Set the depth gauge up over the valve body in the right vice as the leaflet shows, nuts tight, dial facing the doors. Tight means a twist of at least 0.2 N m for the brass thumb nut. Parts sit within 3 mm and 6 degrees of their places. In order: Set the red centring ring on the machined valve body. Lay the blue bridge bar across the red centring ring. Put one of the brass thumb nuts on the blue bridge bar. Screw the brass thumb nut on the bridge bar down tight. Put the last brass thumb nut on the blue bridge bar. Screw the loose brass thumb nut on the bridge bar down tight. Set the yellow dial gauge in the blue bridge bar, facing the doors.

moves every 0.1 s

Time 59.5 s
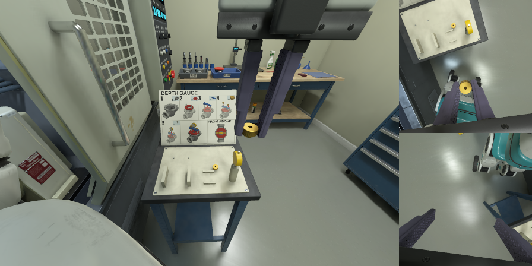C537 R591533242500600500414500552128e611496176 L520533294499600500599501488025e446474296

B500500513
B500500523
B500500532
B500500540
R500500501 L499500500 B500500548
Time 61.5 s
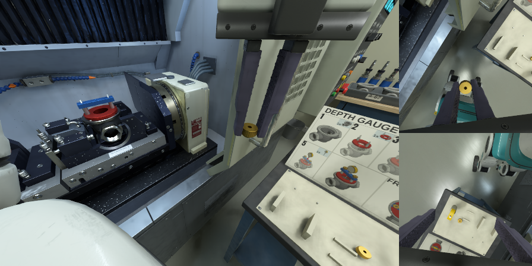C537 R591533243500600500414500552128e610495174 L520533294500600500599500488025e447474297

B500500545
B500500537
R500500499 B500500529
B500500520
R501500499 B500500510
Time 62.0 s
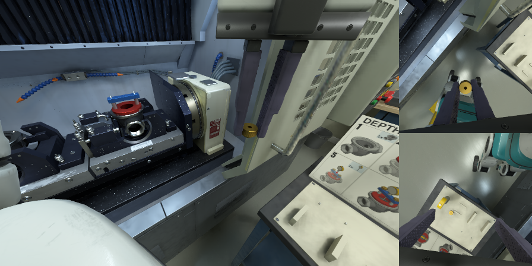C537 R591533242500600500414500552128e611495176 L520533294500600500599500488025e446474296

R501500499 L501500500
hold
hold
hold
hold
L489501508500491500500
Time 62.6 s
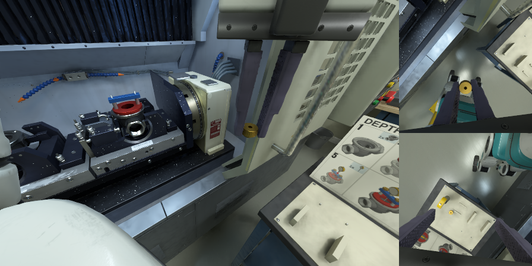C537 R591533242500600500414500552128e611496176 L520533295499600500599501488025e446474296

L477502518500480500500
L465503527500471500500e467509509
L458504533500465500500e461516515
L454504536500461500500e459521516
L452504537500459501500e460523513
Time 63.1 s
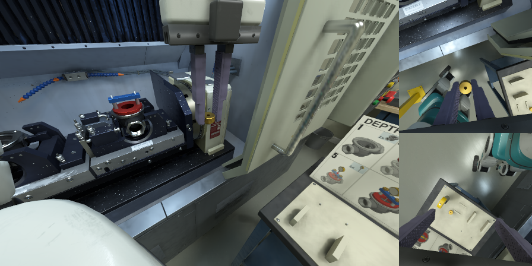C537 R591533242500600500414500552128e611496176 L501535309501600499590500543025e427480301

L452504538501458501500e462525511
L452504539501458501500e464524506
L451505538500459501500e467525505
L451504538500459501500e470525503
L451504539501458501500
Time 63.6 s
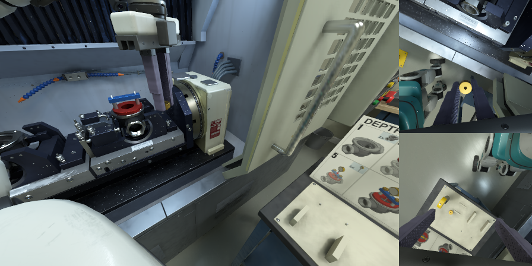C537 R591533242500600500414500552128e611496176 L477537328501600499540500592025e407495305

L451504539501459501500
L451504538501465501500e482521501
L451504538501472501500e486520503
L451504539500477501500
L451503539500479501500
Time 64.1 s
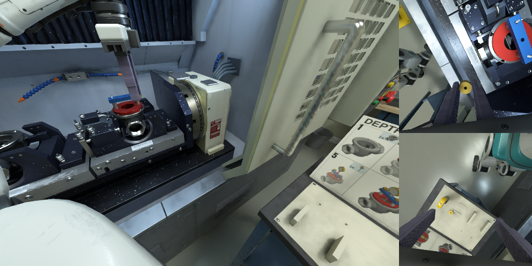C537 R591533242500600500414500552128e611496176 L447540351501600499472501596025e397506305

L452504539501480502500
L452504538501481502500e500501500
L454503537501482501500e504499503
L457502534502484501500e507501507
L466502527501487501500e509501508
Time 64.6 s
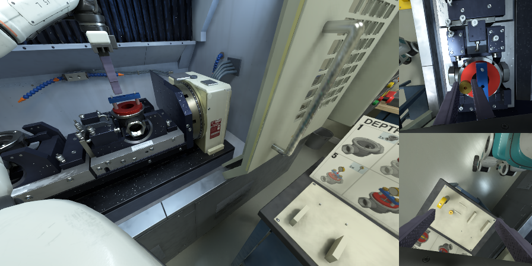C537 R591533242500600500414500552128e611496176 L424543369501600499442501581025e398508307

L476501520501490501500
L487499512
L496498504501499501500
hold
hold
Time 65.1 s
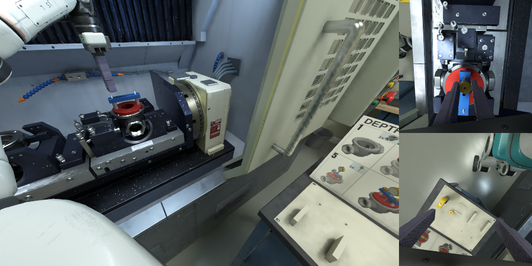C537 R591533242500600500414500552128e611496176 L415543376500600500432500574025e401508309

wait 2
L500500500
L498501499
L497502498
L497503497
L497503497
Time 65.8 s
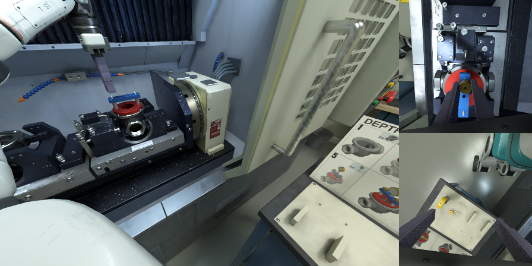C537 R591533242500600500414500552128e611496176 L414544375500600500432500574025e399509309

L498503498
L499503498
L499504499
L499505500
L500505500
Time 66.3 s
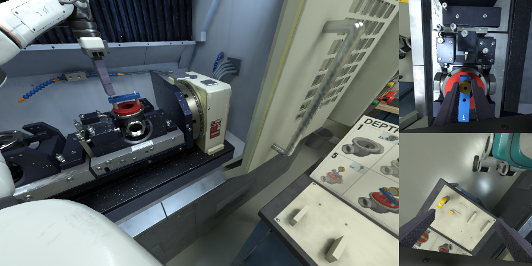C537 R591533242500600500414500552128e611496176 L413546374500600500432500574025e397510308

L501505500
L501505501
L500503501
hold
hold
hold
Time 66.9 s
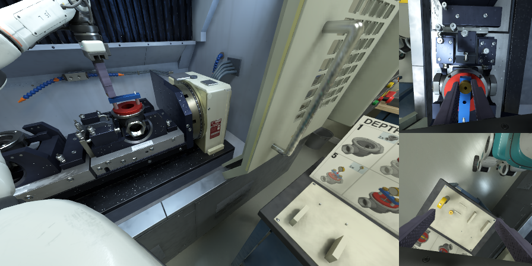C537 R591533242500600500414500552128e611496176 L413548374500600500432500574025e397511308

L501501501500524500500
L501501501500548500500
L501501501500556500500
L501501501500557500500
L501501501500557500500
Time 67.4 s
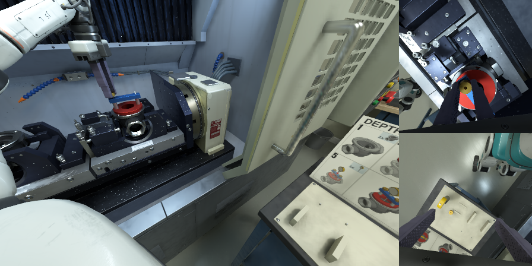C537 R591533242500600500414500552128e611496176 L413548374500600500503500600025e397512309

L500501501500557500500
L500501501499557500500e501499499
L501501501499556500500
L501501500500556500500
L500501500500557500500
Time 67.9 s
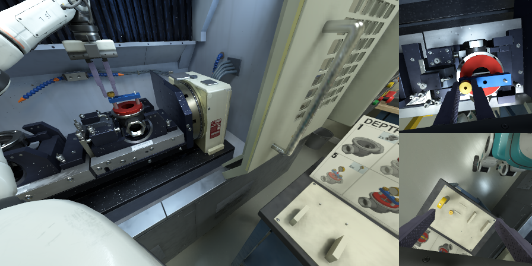C537 R591533242500600500414500552128e611496176 L413548374500600501589500545025e397513309

L500501500499557501500
L500501501500556501500e500499500
L500501501500556500500
L500501501500556500500
L500501501500556500500
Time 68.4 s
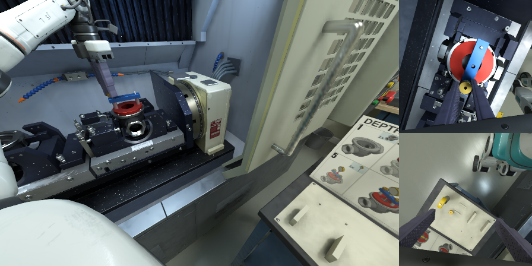C537 R591533242500600500414500552128e611496176 L413548375500600500582500443025e396513309

L500501501499556500500e501499499
L500501501500556501500
L500501501500556501500
L500501501499556500500
L500501501500556500500e500498500
